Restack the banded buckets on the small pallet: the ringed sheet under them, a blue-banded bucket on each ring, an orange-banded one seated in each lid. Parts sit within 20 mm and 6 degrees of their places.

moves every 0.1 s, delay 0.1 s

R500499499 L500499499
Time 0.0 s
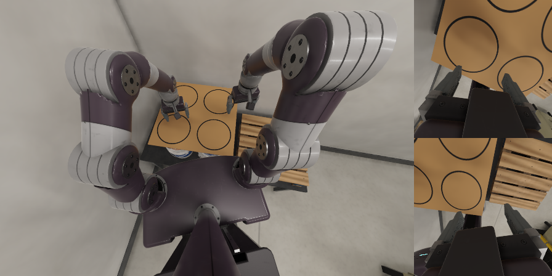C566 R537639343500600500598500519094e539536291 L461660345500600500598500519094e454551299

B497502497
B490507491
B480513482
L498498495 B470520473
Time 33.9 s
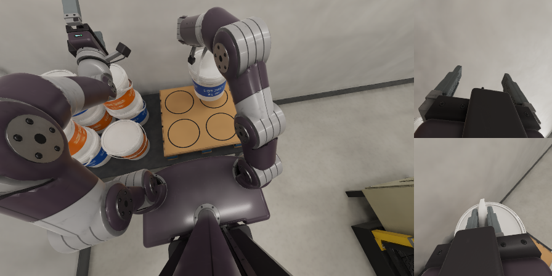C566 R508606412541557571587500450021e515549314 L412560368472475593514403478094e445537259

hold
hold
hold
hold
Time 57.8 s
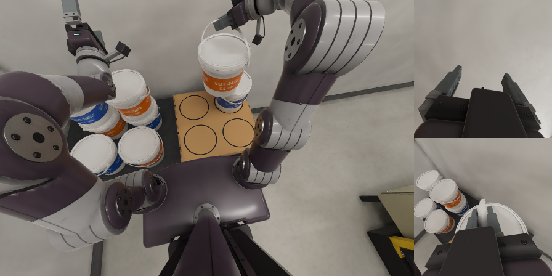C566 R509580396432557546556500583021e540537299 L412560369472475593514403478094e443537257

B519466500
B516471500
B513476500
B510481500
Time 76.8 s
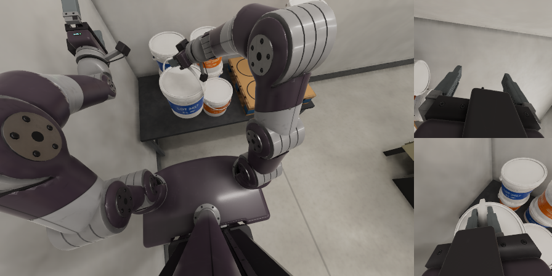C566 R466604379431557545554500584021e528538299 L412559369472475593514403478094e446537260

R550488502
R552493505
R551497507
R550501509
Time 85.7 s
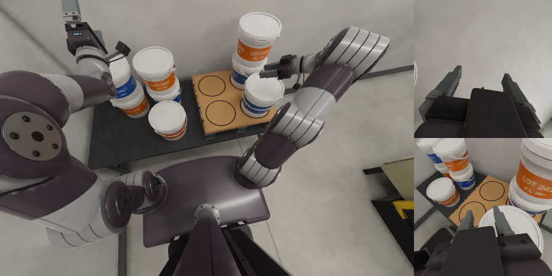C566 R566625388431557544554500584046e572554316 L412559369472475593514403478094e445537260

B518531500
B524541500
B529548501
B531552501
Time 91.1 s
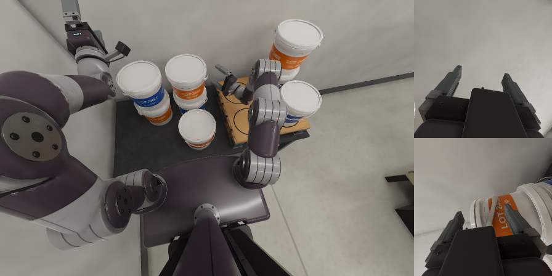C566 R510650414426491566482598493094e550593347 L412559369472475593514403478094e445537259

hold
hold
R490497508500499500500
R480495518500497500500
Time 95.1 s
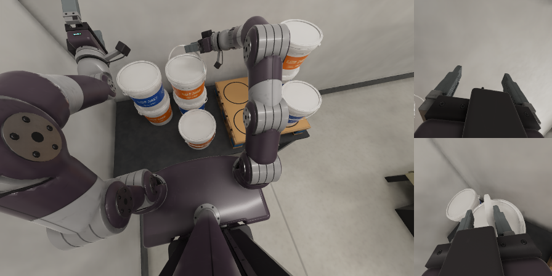C566 R477612412414540533545527585046e534559332 L412559369472475593514403478094e446537259

R491498484509498484500
R491499484509499484500
R494500490507499487500
R495500498505499491500
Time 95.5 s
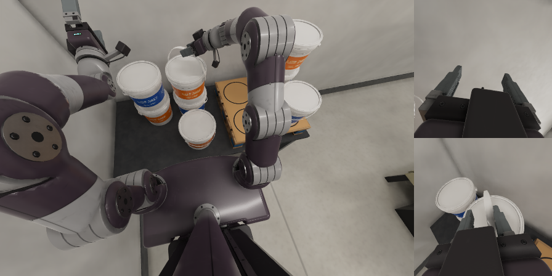C566 R474611406424554537547505588046e530552323 L412559369472475593514403478094e446537259

R490503508502500495500
R484506514
R477509516
R476511514
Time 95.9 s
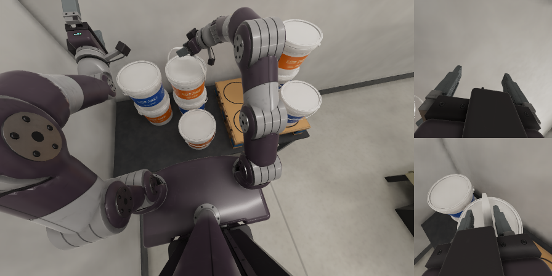C566 R468613410428558538547500588046e527553325 L412559369472475593514403478094e446537259

R484507507
R494502502
hold
R501499499500500500460
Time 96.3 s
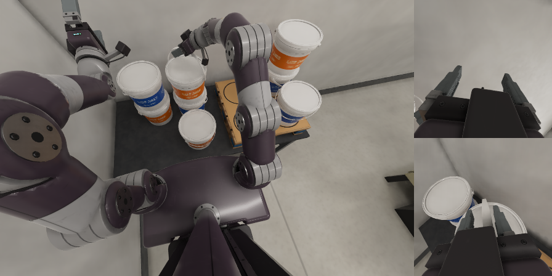C566 R463616413428558538547500588046e523558329 L412559369472475593514403478094e446537259

R501499499500500500460
R500499499500500500468
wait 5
R501500499
hold
hold
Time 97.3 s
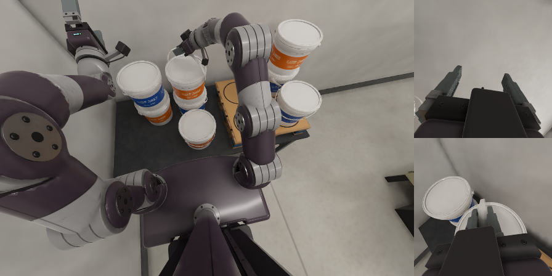C566 R463616413428558539547500588021e523558329 L412559369472475593514403478094e446537259

R502491499
R505482499
R511478500
R519480500501501501500
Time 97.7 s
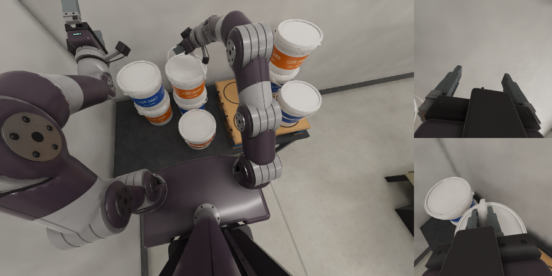C566 R464613413428558538547500588021e524557327 L412559369472475593514403478094e446537259

R528482500501503501500
R536482499500504500500
R542481499500504500500
R547479498500505500500
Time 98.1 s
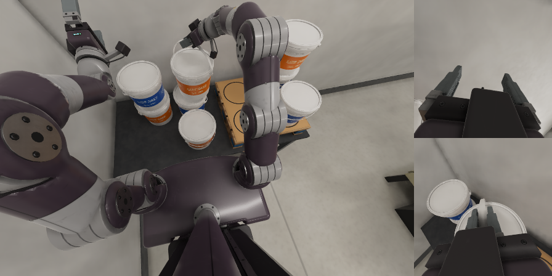C566 R474606413429557541550500587021e529552324 L412559369472475593514403478094e446537259

R549480497500506500500
R549481495500507499500
R548483492500508499500
R549483491500509500500
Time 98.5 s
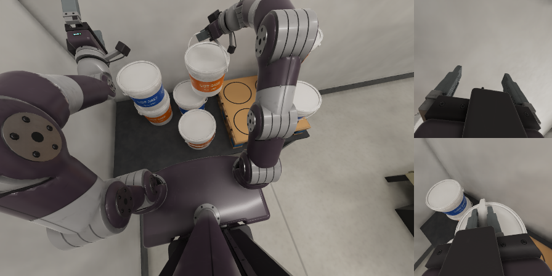C566 R494598412433557547557500582021e537547318 L412559369472475593514403478094e445537259

R548483489500509500500
R548482487500509500500
R548483486500510499500
R548484486500511499500
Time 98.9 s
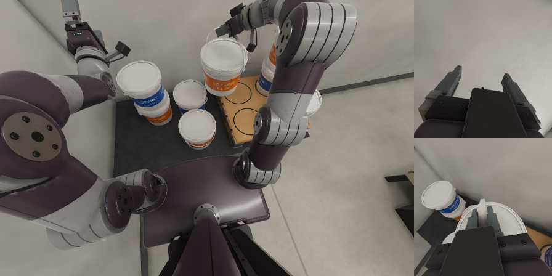C566 R515591408439557555567500574021e544541309 L412559369472475593514403478094e445537259

R549485486500511500500
R548486485500511500500
R548487484500512500500
R550488482500512499500
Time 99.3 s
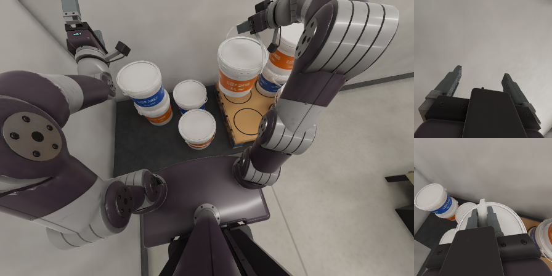C566 R535585402449557564578500562021e547537300 L412559369472475593514403478094e445537259

R550489482500512499500
R550491483500513500500
R551492483500514500500
R551494483500514500500
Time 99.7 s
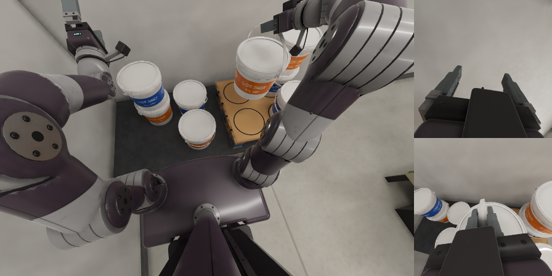C566 R557581395461557572588500547021e550535292 L412559369472475593514403478094e445537260

R552493485500514499500
R554493487500515499500
R555495490500515500500
R554497492500515500500
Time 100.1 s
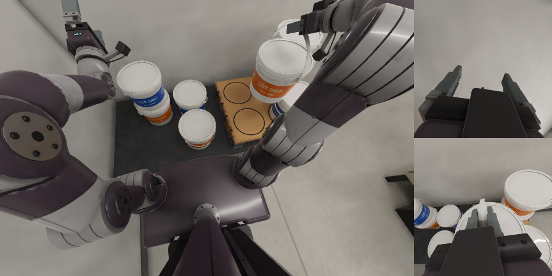C566 R579579389477557579596500528021e552534288 L412559369472475593514403478094e445537260

R555499494500516500500
R554501496500516499500
R554501498501516499500
R554501500501517500500
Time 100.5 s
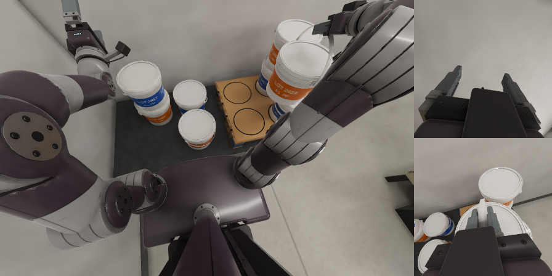C566 R601579386494558582600500507021e557536290 L412559369472475593514403478094e445537260

R552503502500517500500
R548505503500515499500
R540505503500513499500
R529504503501510500500
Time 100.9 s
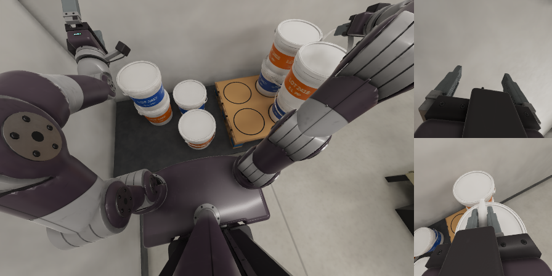C566 R623581387512557581599500485021e565539294 L412559369472475593514403478094e445537260

R515501501501506500500
R505499500
R500498499
hold
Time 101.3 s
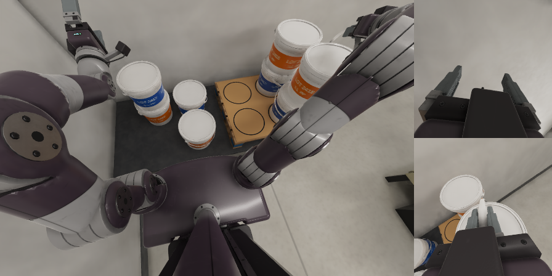C566 R631582388520557580597500476021e568541297 L412559369472475593514403478094e445537260

hold
hold
hold
R498504499
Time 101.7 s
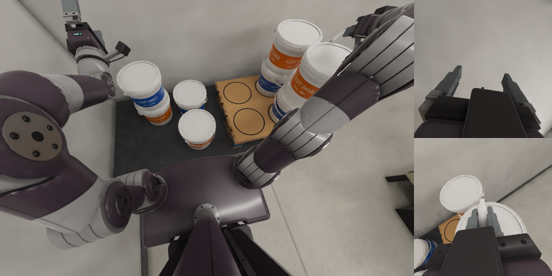C566 R632582388520557580597500475021e568541297 L412559369472475593514403478094e445537260

R497509500
R498510500
R498509499
R499508499499500500500
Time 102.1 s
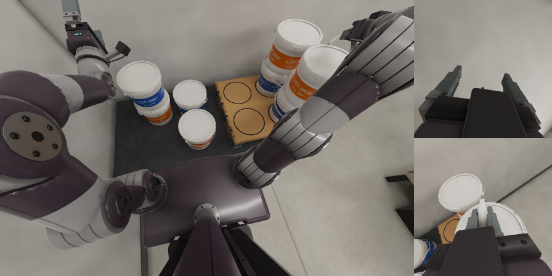C566 R631586389520557580597500475021e568542297 L412559369472475593514403478094e445537260

R499507499
R499506499
R500505500
hold
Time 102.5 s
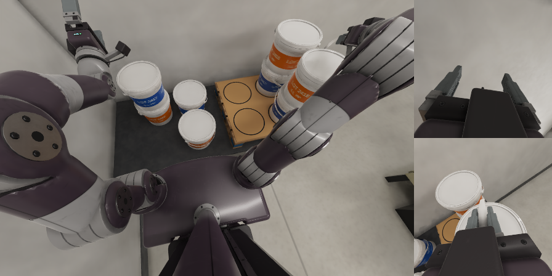C566 R631590389520557580597500476021e569542298 L412559369472475593514403478094e445537260

hold
hold
R500501499500500500525
hold
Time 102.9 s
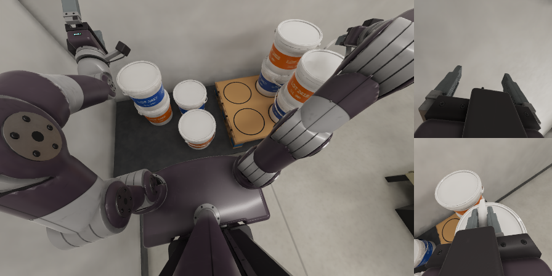C566 R632590389520557580597500476021e569542298 L412559369472475593514403478094e445537260

hold
R499500500
R500499499
R509497496
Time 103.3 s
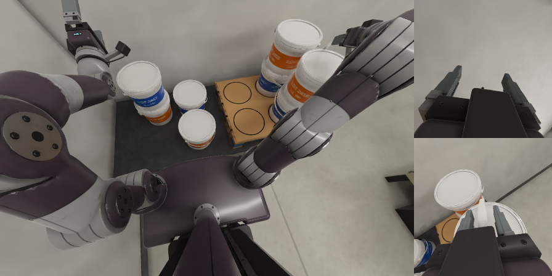C566 R632591389520557579597500476046e569542298 L412559369472475593514403478094e445537260

R520496494
R526495492
R527493492
R522483493
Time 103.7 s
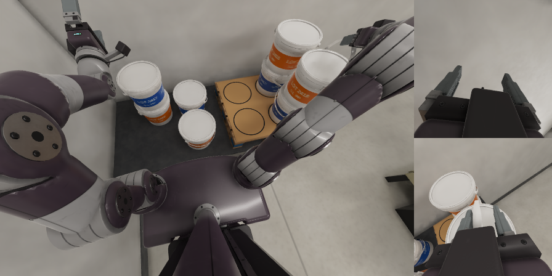C566 R640590387520557579597500476046e574545299 L412559369472475593514403478094e445537260

R514475495
R508472496
R506476497
R504485498
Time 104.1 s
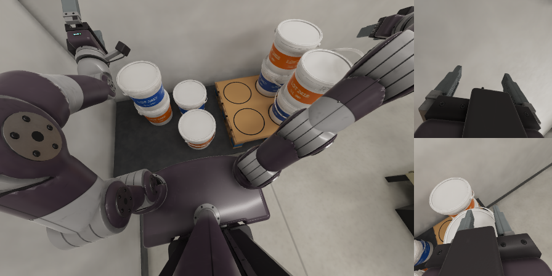C566 R646580385520557579597500476046e578547299 L412559369472475593514403478094e445537260

R501494499
hold
hold
hold
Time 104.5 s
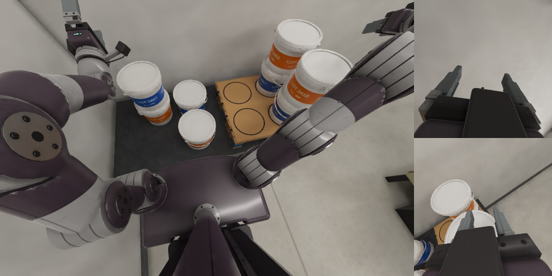C566 R647578385520557579597500476046e579548299 L412559369472475593514403478094e445537260

hold
R499498500
R498497500
hold
hold
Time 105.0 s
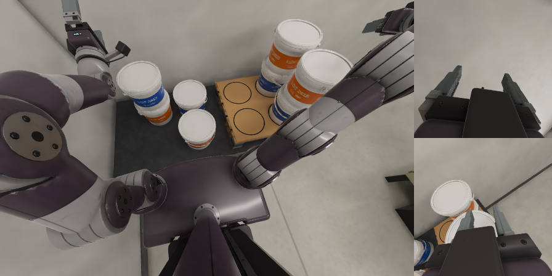C566 R647578385520557579597500476046e579548299 L412559369472475593514403478094e445537260

hold
R492494501506501505500 L495507500499502500500
R484488503512501509500 L491516502499503499500e494500513
R481483502514501511500e494492495 L487524503498504498500e490498521
R483481502515501511500 L486529503498506497500e486500523
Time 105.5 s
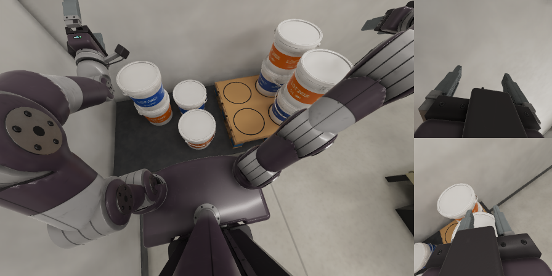C566 R644576386517552584596508475046e577546298 L410563369474476594513403479094e444537262

R485479502515502511500 L486533503497507496500
R487478502515502511500 L486534503497508495500
R487476501516501510500 L485534502498508495500
R487476501516501510503 L485533501498507495500
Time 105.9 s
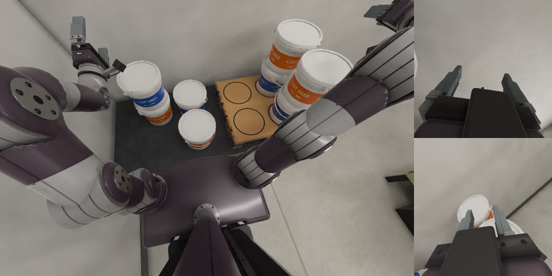C566 R638567387513535593593529476046e573543295 L405576371482481597506402482094e437538272

R488475501515501510500 L484532500498506494500
R488475500515501510506 L482531499498506494500
R488476500516501510500 L481530498499505496500
R488475501516501510506 L480530498499504497500
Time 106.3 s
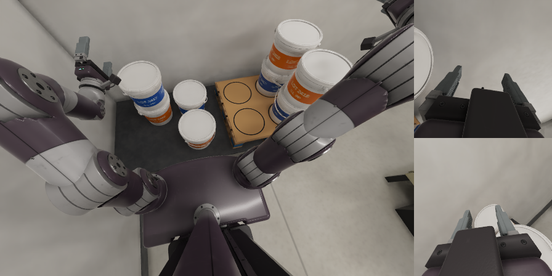C566 R633557388511515598586547483055e570541292 L399590372491485598496401485094e428544280

R488476500516500509500 L479529497499502498500
R488477498516500510505 L478529496498501499500
R489478497516501510500 L478530495497500499500
R489477497515501510506 L480530495497500500500
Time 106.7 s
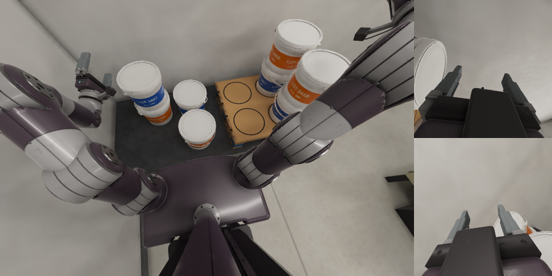C566 R628548388511493599578563495066e567539291 L390603371495487599492401487094e417552287

R488478497515500510500 L481530495497501500500
R486479497515500510506 L481529494496501500500
R485478497516501510500 L482531496496502500500
R483478496516501510506 L484533499497504499500
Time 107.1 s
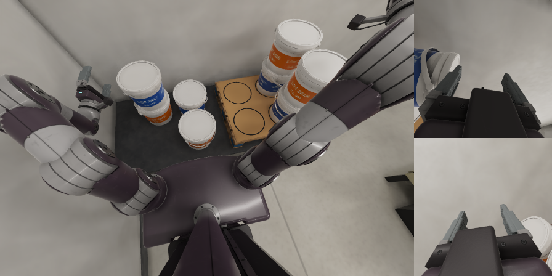C566 R623539387515474595568573510078e562538290 L382616369496492600492401492094e407560289

R482478496515501510500 L487534504498506498500
R481477495515502510510e486493496 L489533507499507497500
R480476493515502510500e484493494 L492532510500508497500
R478475491515501511500e483494492 L495532510501509497500
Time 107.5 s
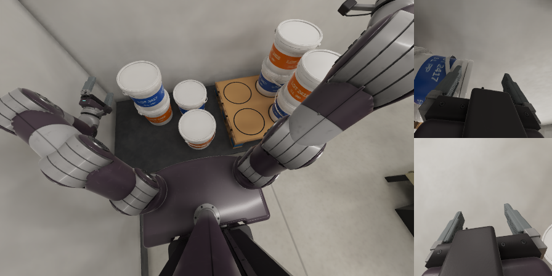C566 R616530386522456587556578526094e556536289 L376631371505495600489401496094e397572293

R475474489515501511500e481495488 L498532509501509496500
R473474487514501511500e480495486 L499529509501508497500
R475478486512501512500e482496485 L501523507501507497500
R479482488510500511500e486497486 L503517504501506498500
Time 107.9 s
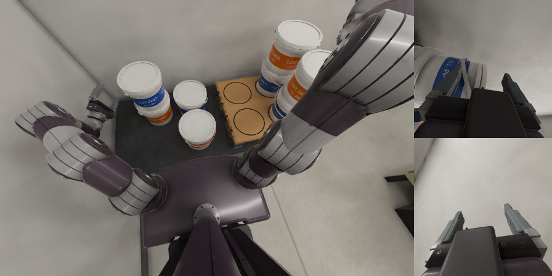C566 R605519382532443575544580542094e549534284 L374645375518493598484401496094e390589297

R489489493506500507500e493498492 L503509501
Re499499498 L502502500
R502499499501500500500 L501499500500500500500
hold
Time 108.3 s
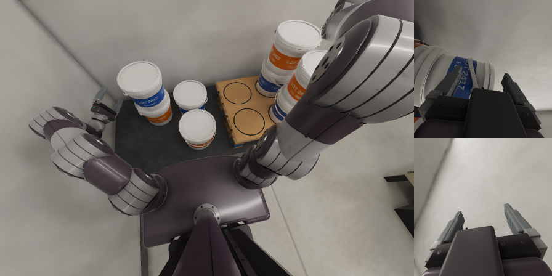C566 R599515379539440570536580549094e545533280 L375650377523492597482402496094e389595299

hold
hold
hold
R502500498 L500498500
R503500498
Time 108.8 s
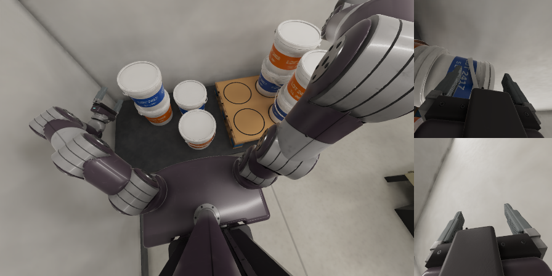C566 R599515379539439569536579549094e545533280 L375650377523492597482402496094e388595299

L500498500
hold
hold
hold
L503498512500502500500
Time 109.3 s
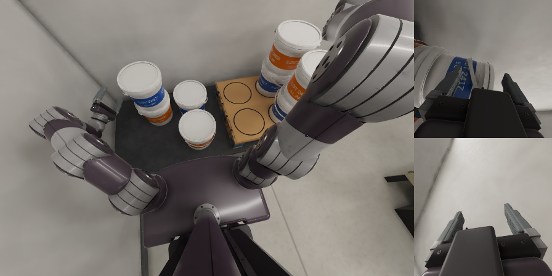C566 R600515379539439569536579549094e545533280 L375650377523492597482402496094e388595299

L505497526500503500500
L507497530500503500500
L508496526500503500500
L508497518500502500500
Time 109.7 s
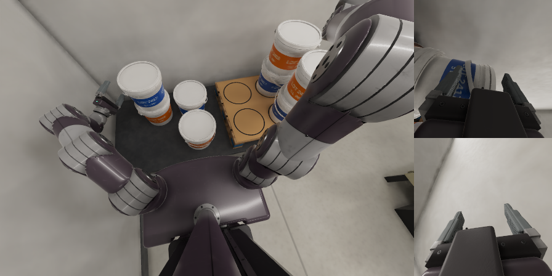C566 R600515379539439569536579549094e545533280 L377649387527492596481402497094e390598303

L508498510500501500500
L508499505500501500500
L506498503
L504492504500501502500
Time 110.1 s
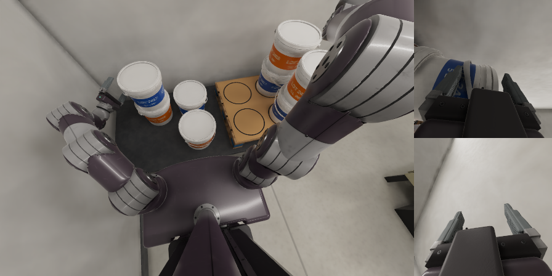C566 R600515379539439569536579549094e545533280 L380649391529492595481402497094e392599306

L502487506499501504500
L500484509499501506500
L499484512499502507500
L500485514499502507500
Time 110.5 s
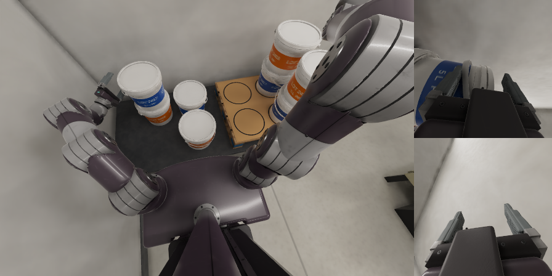C566 R600515379539439569536579549094e545533280 L380644395531495595488401499094e394596307

L500485515499501508500
L501483514500501510500
L503481514501501511500
L505480512502502512500
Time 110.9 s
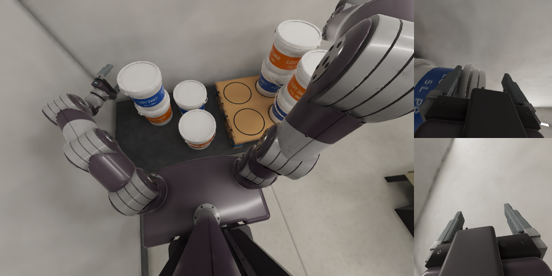C566 R600515379539439569536579549094e545533280 L380637401534500594501400500094e395593308

L506480510503502513500
L507478505505502515500
L507477499507502517500
L508477494509502517500
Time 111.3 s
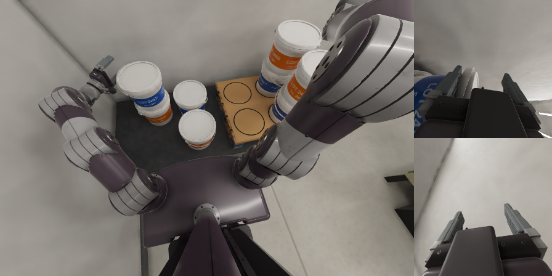C566 R600515379539439569536579549094e545533280 L383629405536502593521402494094e398588309

L509478492509502517500
L511480492509505516500
L512482492508507515500
L512485493506508515500
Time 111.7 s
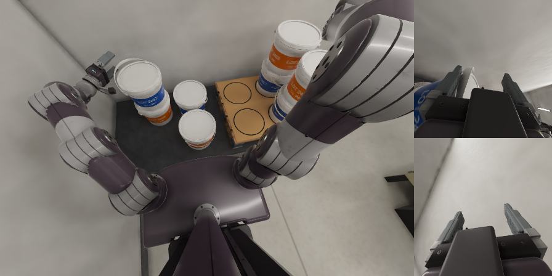C566 R600515379539439569536579549094e545533280 L387621402541499591543412480094e400582307

L513487493504509516496
L513489493502509517500
L512491493501508517490
L512492493501508518500
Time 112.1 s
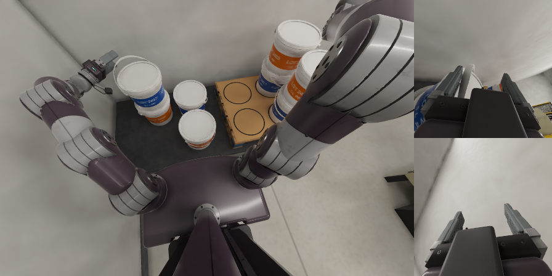C566 R600515379539439569536579549094e545533280 L392616400551506586560426469080e401577306

L512492493501508518492
L513493494500507518500
L513494494500506518493
L513495494500505518500
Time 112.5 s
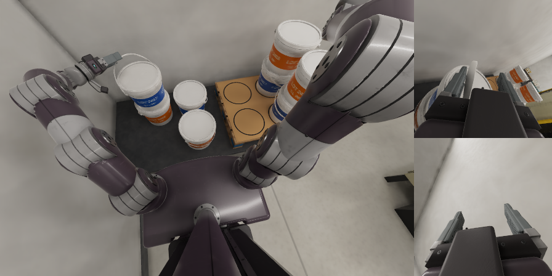C566 R600515379539439569536579549094e545533280 L397613397557519580574444462065e403572304

L513496494499505519489
L513496494498505519500
L513496493498504518492
L513497492499503519500
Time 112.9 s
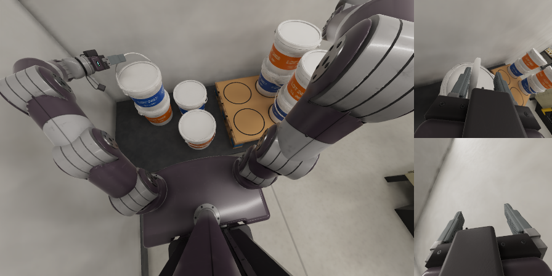C566 R600515379539439569536579549094e545533280 L402612395554536576583466457046e408564302

L515498491499503519500
L516499490498502519500
L516499491498502518500
L510500495498501515500
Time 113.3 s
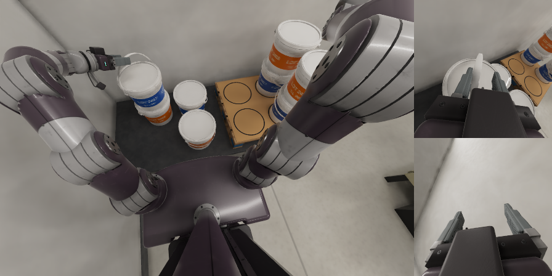C566 R600515379539439569536579549094e545533280 L408612391545551574588489454046e417555297

L505500501498501511500
L504502511499500506500
L506505521
L511509526
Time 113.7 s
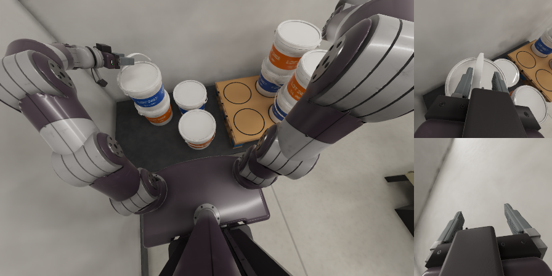C566 R600515379539439569536579549094e545533281 L411612394538558572589500454046e421552297

L513511525
L510507515
R500499498 L504502505
hold
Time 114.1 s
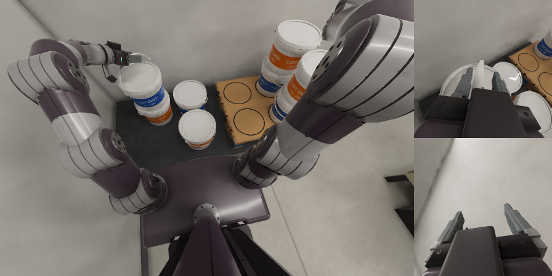C566 R600515379539439569536579549094e545533280 L415616403538558572588500453046e422557303

L500499499500500500460
L500499499500500500460
L500499499500500500460
hold
